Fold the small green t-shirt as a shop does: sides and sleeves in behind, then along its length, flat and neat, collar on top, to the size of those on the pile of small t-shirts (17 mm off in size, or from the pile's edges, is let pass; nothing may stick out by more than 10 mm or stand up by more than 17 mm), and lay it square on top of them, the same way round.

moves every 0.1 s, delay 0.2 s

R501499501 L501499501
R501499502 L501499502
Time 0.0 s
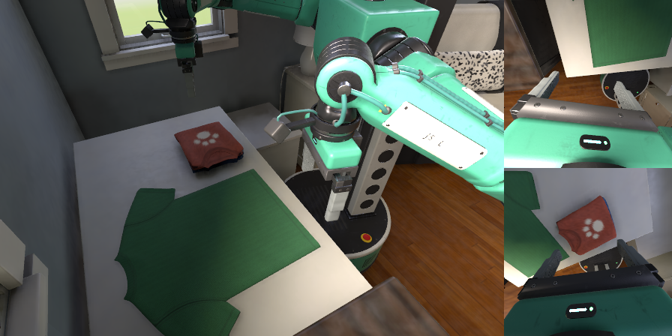C542 R455598447500600501482499598110e472554538 L530595337500600500481500598110e613579325

R501499503 L501499503 B500501500
R500499504 L501498504 B500502500
R501499504 L501498504 B501504500
R501499505 L500499505 B501505500
R500500507 L500500506 B501506500
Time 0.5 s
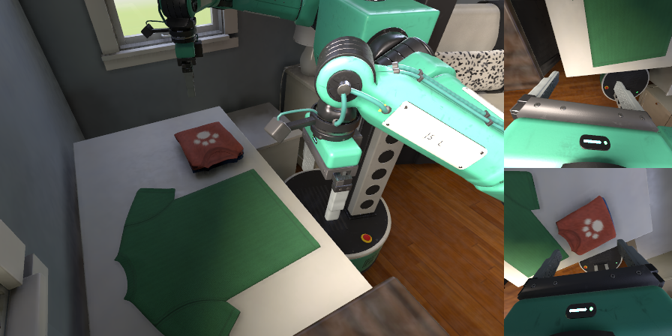C542 R455598447500600501482499598110e472554538 L530594338500600500481500598110e613579324

R500500509 L501499508 B501506500
R501499510 L501498510 B501507500
R501499510 L500499511 B501509500
R501499510 L501499511 B502510500
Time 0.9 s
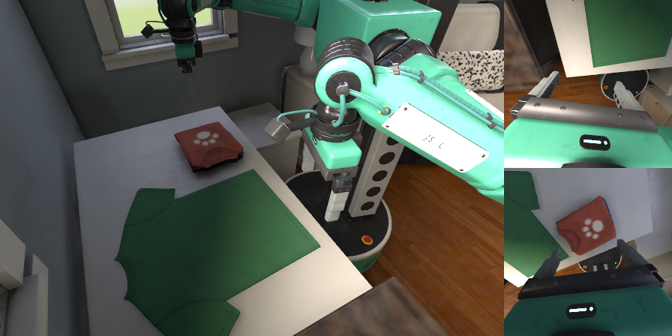C542 R455599448500600501482499598110e472554538 L530594338500600500481500598110e613579322

R500499511 L501499511 B502511500
R499499513 L500499512 B502511500
R500499514 L500499514 B502512500
R501499515 L501498515 B502513500
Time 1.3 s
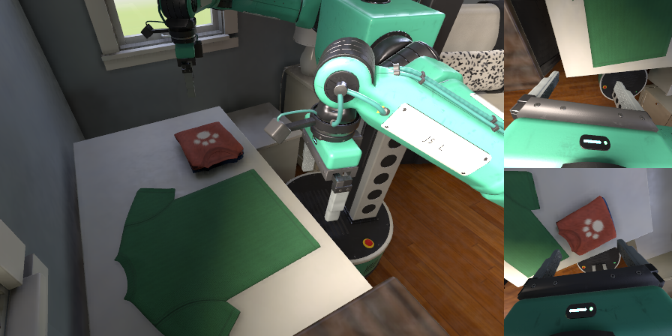C542 R455599447500600501482499598110e472555538 L530595338500600500481500598110e612578318

R501499515 L501499515 B502514500
R501499515 L501499515 B502514500
R500499516 L500499516 B502515500
R500499517e501499513 L500499517 B502515500
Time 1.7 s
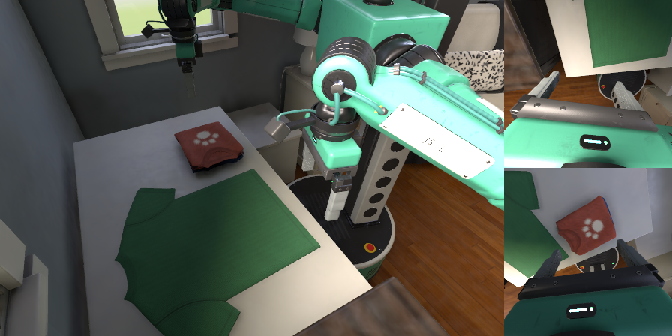C542 R455599447500600501482499598110e472555538 L530595338500600500481500598110e611576312

R500499517e502497515 L500499517 B503516500
R500499517e502499515 L501499517 B503516500
R500499517e501503513 L500499517 B502516500
R500499518e501503513 L500499518 B502517501
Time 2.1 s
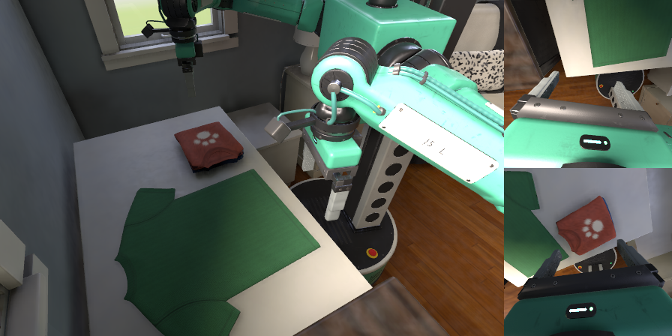C542 R455599447500600500482499598110e473555538 L530595338500600500481500598110e609573303

R501499519e502501514 L501498519 B503517500
R500499518 L501499517 B503517500
R499499518 L500499518 B503517500
R500499518 L500499518 B502517500
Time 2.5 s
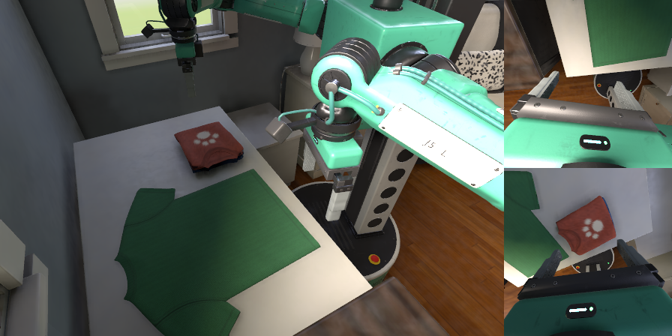C542 R455598447500600501482499598110e475556537 L530595338500600500481500598110e607570295

R501499517 L501499517 B502516500
R501499517 L501498517 B503516500
R500499517 L500499517 B503516500
R499500517 L499500517 B502515500
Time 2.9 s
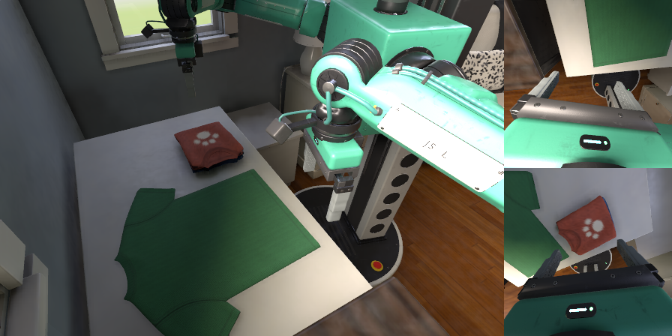C542 R456598447500600501482499598110e476556537 L530594338499600500481500598110e605565288

R500499516 L501499516 B502515500
R501499516 L502498516 B502515500
R500499515 L500499515500500500500 B502514500
R500499514 L500499514 B502513500
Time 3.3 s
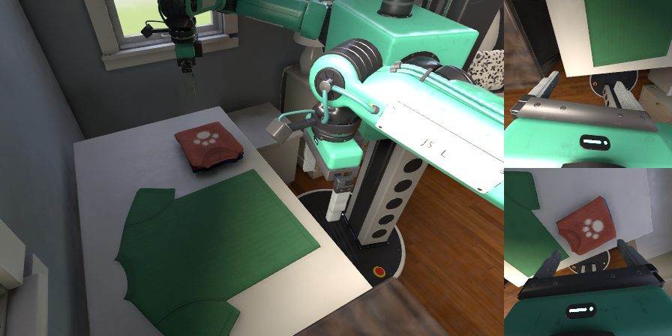C542 R455598447500600500482500598110e478557536 L530594338499600500481500598110e602562283

R500499515 L500499514e490491501 B502512500
R501500513 L501499513e490494501 B502511500
R501500512 L501499512 B502511500
R500499511 L501499511 B502510500
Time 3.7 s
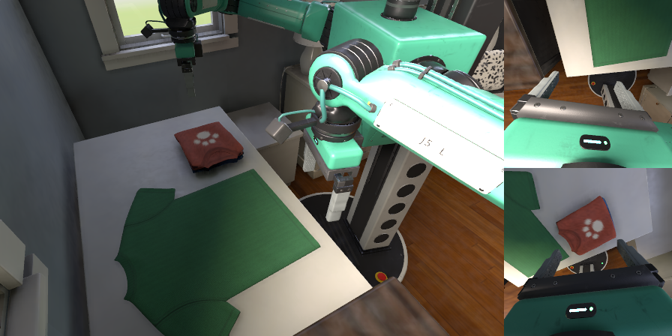C542 R455598447500600501482499598110e480558535 L530595338500600500481500598110e598557276

R500499509 L501499509 B501509500
R500499509 L500499509 B501508500
R501499509 L501499508 B501507500
R501499507 L501499507 B501506500
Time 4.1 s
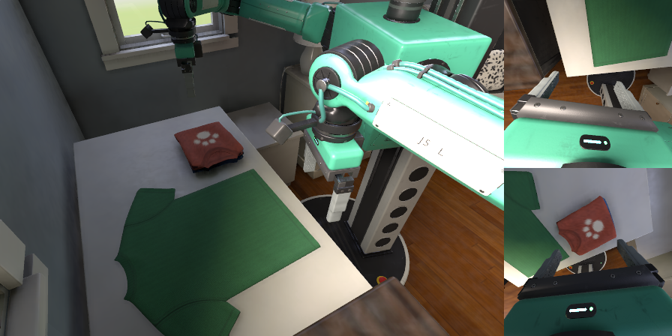C542 R455598447500600501482499598110e482558535 L530594338500600500481500598110e595554273

R501500506e502497503 L500499506 B501505500
R501499505 L500499505 B501504500
hold
R500499502 L501499502 B500501500
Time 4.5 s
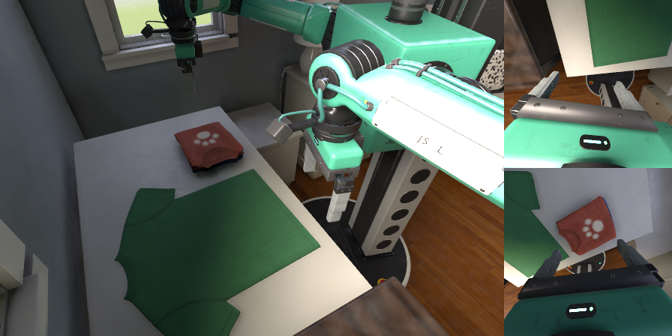C542 R455599447500600501482499598110e483558534 L530594337500600500481500598110e594552271

R500499503 L500499503
R501500505 L499499503 B500500502
R502500506500501500500 L498499503500501500500 B500500505
R502499508500502500500 L496499504500502500500 B500500507
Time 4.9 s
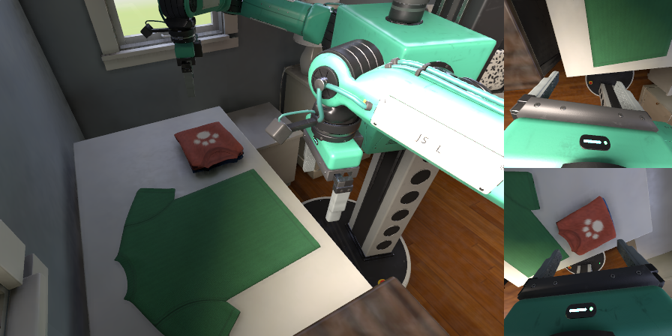C542 R455598447500600501482499598110e483558534 L530595338500600500481500598110e593551271

R502499510500502501500 L495499505500502500500 B500500509
R502499512500502501500 L493499507500502500500 B500500511
R502499514500503500500 L492499508500503500500 B500500513
R502499516500503500500 L491499508500503500500 B500500515
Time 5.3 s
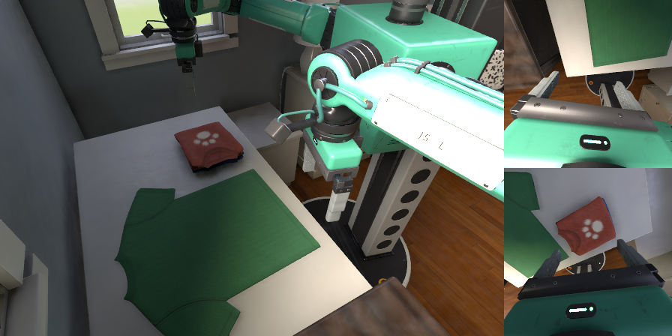C542 R455599447499600501482499598110e482558535 L530594338500600500481500598110e594549271

R502500519500503500500 L490499509500503500500 B500500517
R503499520500504500500 L489499510500504500500 B500500519
R503499521500504500500 L488499511500504501500 B500500520
R503499522500504500500 L487499511500504501500 B500500521
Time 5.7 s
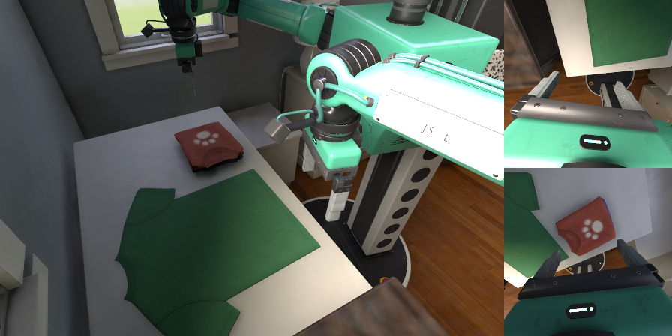C542 R455598448499600501482499598110e480559536 L530594338500600500481500598110e596542273

R504500523500505500500 L486499512500504500500e478490505 B500500522
R504500524500505500500 L486499512500505500500 B500500523
R503499525500505500500 L485500512500505500500 B500500523
R503499525500505500500 L486499512500504500500 B500500523
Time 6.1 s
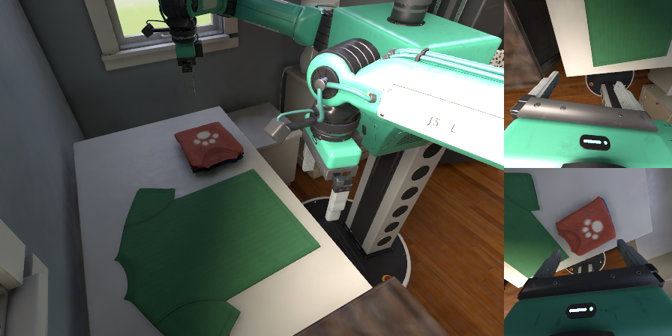C542 R455599448499600500482499598110e478561536 L530594338500600500481500598110e598537275

R504499524500504500500e512500519 L486499513500505501500 B500500523
R504499523500504499500e512499519 L486499512500505501500 B500500523
R503499523500505500500 L487499511500504500500 B500500523
R503499522500504500500 L487500511500504500500 B500500522
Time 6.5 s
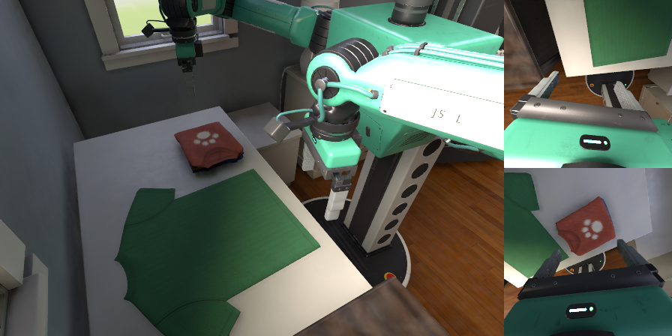C542 R455598448500600500482500598110e476561537 L530594338500600500482500598110e600533277

R503499521500504500500 L487500511500504501500 B500500520
R503499519501504500500 L489499510500504501500e482498504 B500500519
R503499517501503500500 L490499509500504500500 B500500517
R503499515500503500500 L491500507500503500500 B500500515
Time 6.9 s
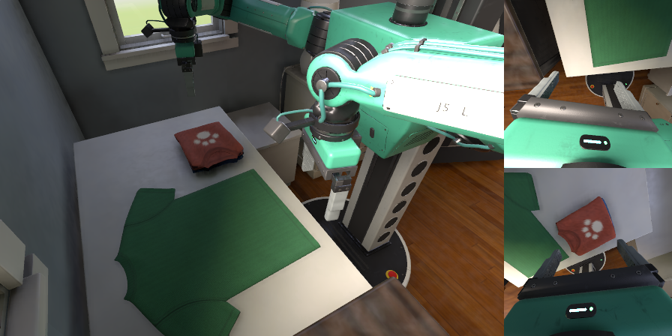C542 R455599448500600500482499598110e474562536 L530594338500600499481501598110e602529280

R502499515500503500500 L492499507501502500500 B500500514
R502499512500502500500 L494499506501502500500 B500500512
R502499509500502500500 L495499504500502500500 B500500509
R502499507 L497499503 B500500507
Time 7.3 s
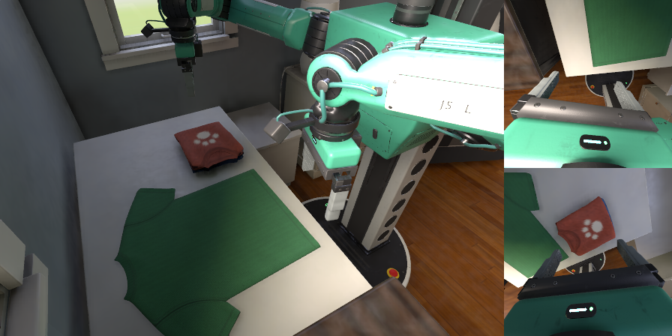C542 R455598448500600500482500598110e473564536 L530594338500600500481500598110e603528282

R502499505500501500500 L498500503500501500500 B500500505
hold
hold
R501499500
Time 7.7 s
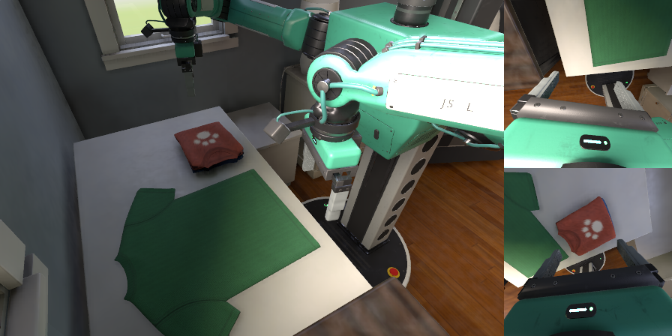C542 R455598448500600500482500598110e473564536 L530595338500600500481500598110e603527282

hold
L502499499
L503498497499499500500
L503498495
L504497493499498500500e506496501
L506497491499497500500e509494502
L507496490498497501500e511495502
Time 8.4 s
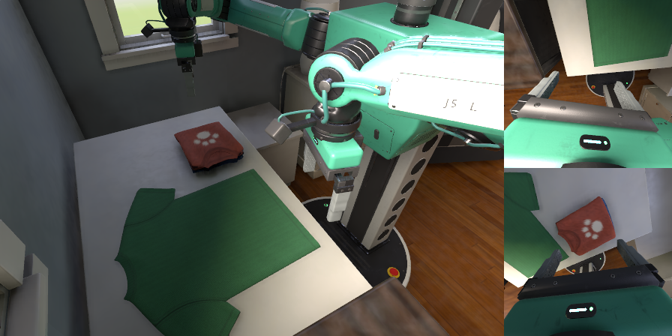C542 R455598448500600500482500598110e473564536 L530594336500600499480501598110e605527283

L507495489498497501500e512496501
L508494487498497500500e513495502
L510494485498496500500e515495502
L511494484497495501500e517494503
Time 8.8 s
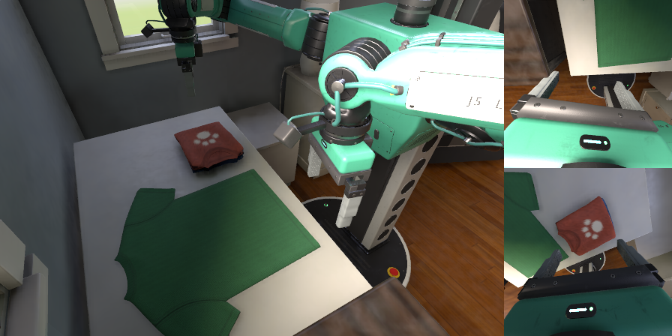C542 R455598448500600500482500598110e473564536 L533593332500600497476503597110e610525283

L512494483497495501500e519494503
L513493483498495501500e521495503
L515493482498494501500e522496504
L516493482498493501500e524496504
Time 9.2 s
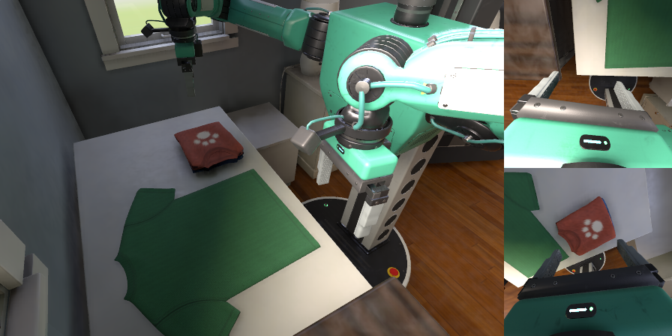C542 R455598448500600500482500598110e473564536 L537590324499600493468506595110e620522284

L517493482498493501500e525498504
L518492482498494501500e526499505
L519493482499494501500e527500505
L520494483500493502500e528502505
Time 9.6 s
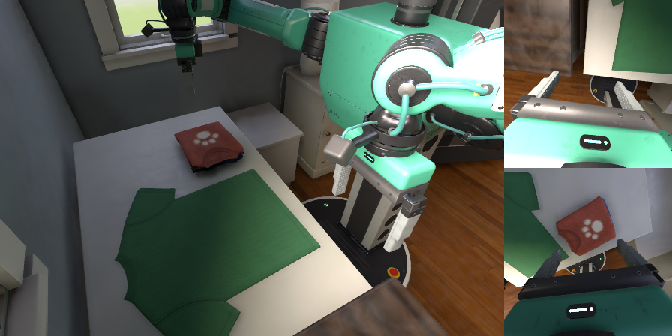C542 R455598448500600500482500598110e473564536 L544587316498600490459508591110e632522286

L521495484500493502500e528504505
L521496485501493502500e528506505
L521497487501493502500e527509505
L521498488502494502500e527511505
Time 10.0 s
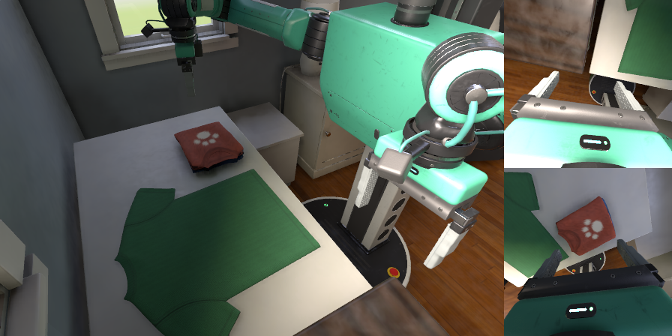C542 R455598448500600500482500598110e473564536 L552585309496599490451507587110e643523288

L520500490502494503500e526513504
L519501492503494503500e525514504
L518503494504495503500e523517503
L516504496504496503500e521519502
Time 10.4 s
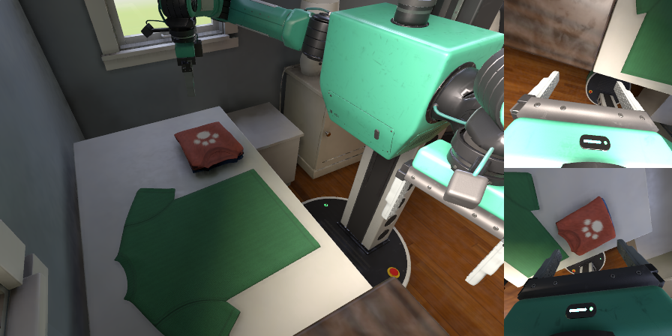C542 R455598448500600500482500598110e473564536 L560585304493600493443502582110e656529289

L515505498504497503500e519520502
L513506500505498503500e517522501
L511507502505499503500e514525499
L508507504505500503500e511524498
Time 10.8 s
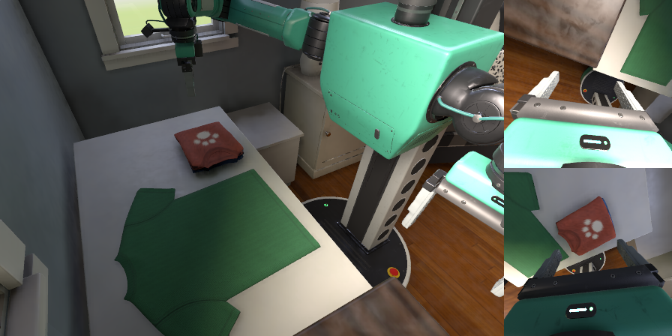C542 R455598448500600500482500598110e473564536 L567587302488599499438493578110e666538290

L506508506505501503500e507525497
L504508508506501503500e505526496
L501508510506502503500e503525495
L499508511505504503500e498526493
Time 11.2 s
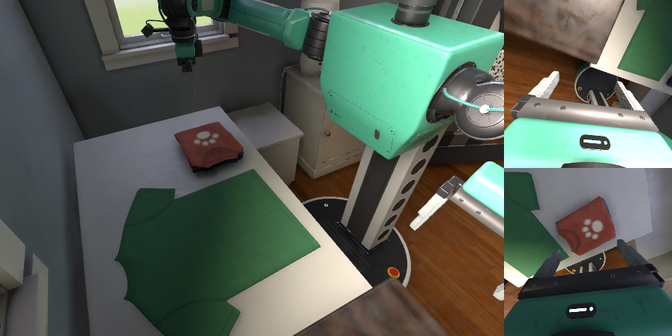C542 R455598448500600500482500598110e473564536 L570590303483598507438484577110e671550289

L497507512504505503500e494528491
L496506514504505503500e490528490
L495506515504506502500e488523490
L493505516503507502500e485520488
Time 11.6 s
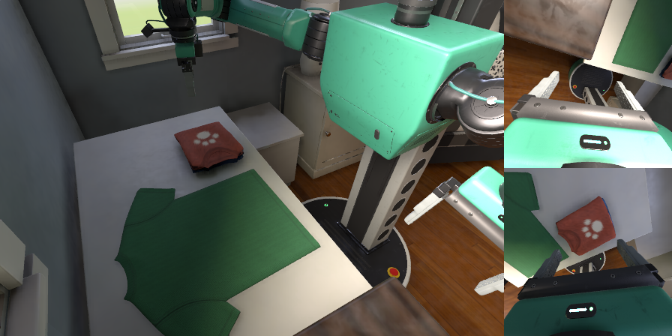C542 R455598448500600500482500598110e473564536 L570594307479596516443475578110e671561287

L492504517503507502500e483518488
L492502517502508502500
L493502517501508501500
L493501517501508500500
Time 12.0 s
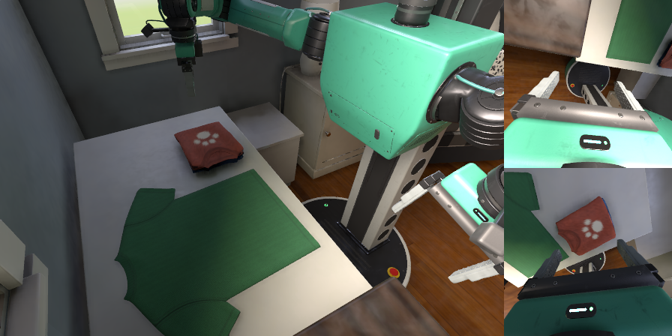C542 R455598448500600500482499598110e473564536 L566597315478595524453468583110e664571282

L492500516500509500500
L493500516499509500500
L494499516498509500500
L495499515498508500500e481495492
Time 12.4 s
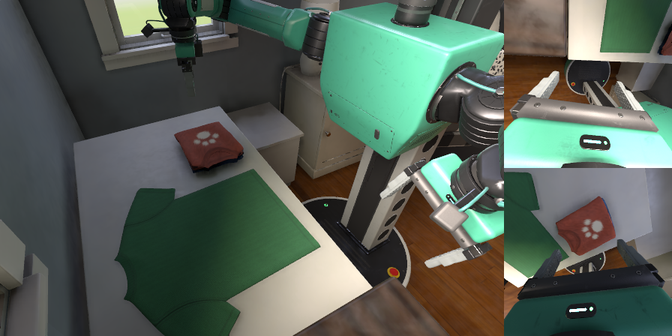C542 R455598448500600501482499598110e473564536 L562597322481594527465468588110e653579277

Re500501499 L496499514498508499500e493467497
L497498513497508499500e491469497
Re500499499 L497498514496509499500e483476495
L497499512495508499500e480485495
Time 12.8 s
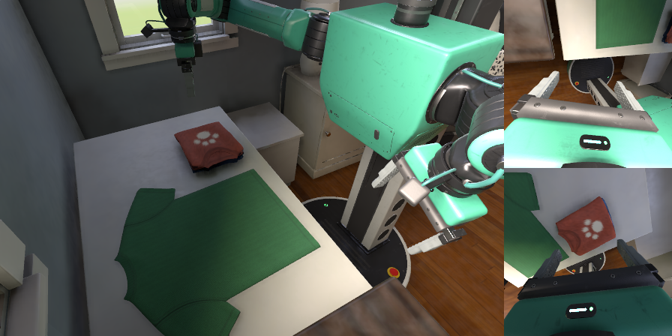C542 R455598448500600501482499598110e473564536 L560597327485595526473470592110e648576275

L498498509495507498500e481488495
L500498508495506498500e485486496
L501498507495506498500e486486497
L501498506495505498500e487485498
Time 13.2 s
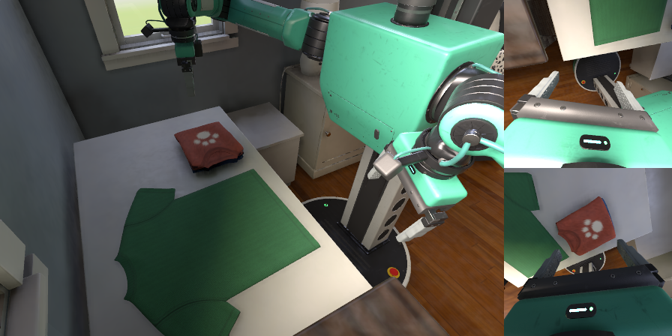C542 R455598448500600500482500598110e473563536 L559597332490597521484477596110e640568273

L501498505495504498500e488487498
L502498504495504498500e488486500
L502498503496504498500e491487500
L502498502496503499500e492486502
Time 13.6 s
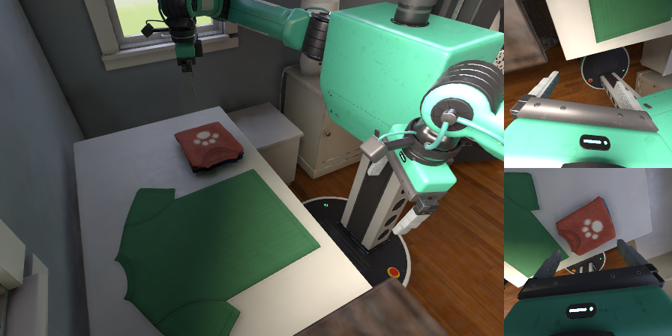C542 R455598448500600500482499598110e473564536 L559596335494599514491485599110e635562272

L502498502496503499500
L502498502496503499500e493488501
L502499501496502498500
L502499500496501499500e495489502
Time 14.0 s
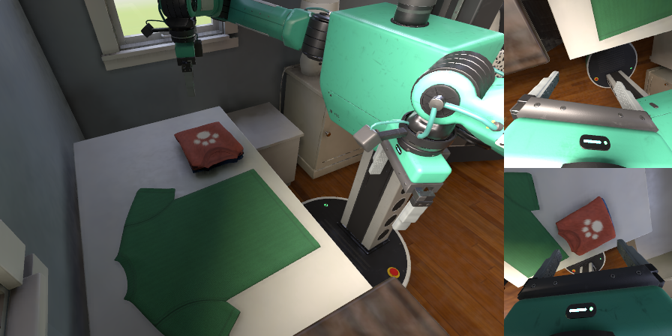C542 R455598448500600500482500598110e473564536 L559596336497600508496492600110e631556273

L502499500497501499500
L503498500498501499500
L502498500498501499500e498492501
hold
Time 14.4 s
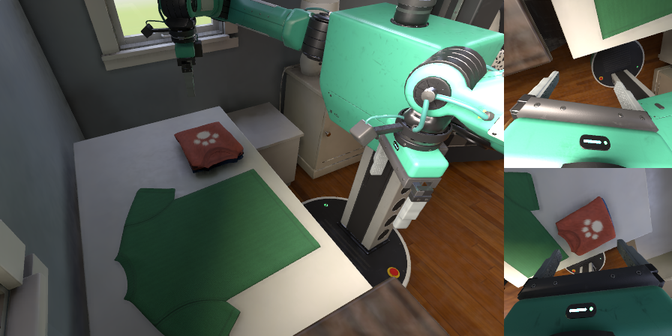C542 R455598448500600500482500598110e473564536 L560595336499600502499498600110e629552273

L501499501499501500500
hold
hold
hold
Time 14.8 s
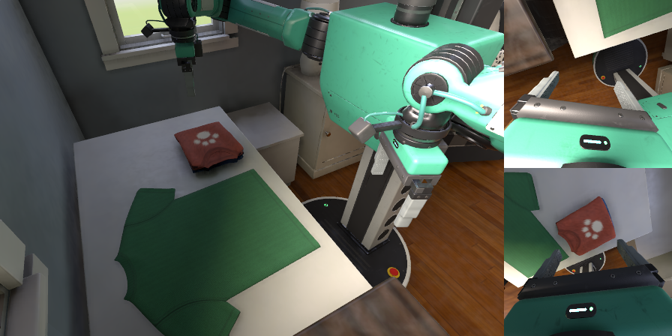C542 R455598448500600500482500598110e473564536 L560595336500600500500500600110e629550274

hold
L502499500
hold
L502499501
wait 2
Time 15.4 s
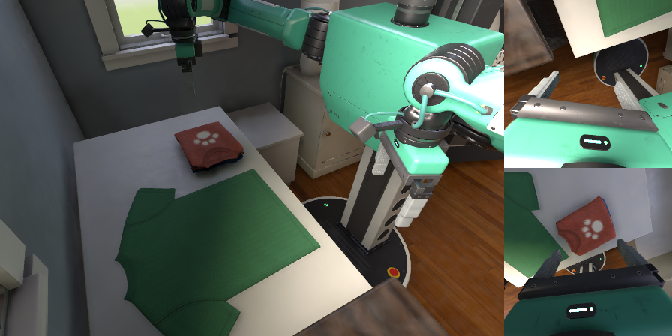C542 R455598448500600500482500598110e473564536 L560595336500600500500500600110e629550274

R497501494500499500497 L494502509500500500497
R493503488500498500494 L487504518500501500494
R489506484500497500500 L480506525
R488507482500497500495 L478508529500501500495e453482505
